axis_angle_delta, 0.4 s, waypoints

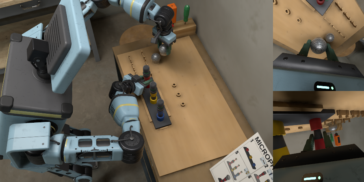R 504 145 77, 69 56 -46, -63 78 -1, 31. L 604 246 169, 1 0 -100, -58 81 -1, 50. Base. Camera 430 -739 1291, 1 56 -83, 99 -11 -6

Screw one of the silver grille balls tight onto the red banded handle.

right position: 0.0 -0.1 -0.1; gripper: 2.5
left position: -3.9 -3.4 5.2; rotation: 0.00 0.01 1.00 16.9; gripper: 4.0
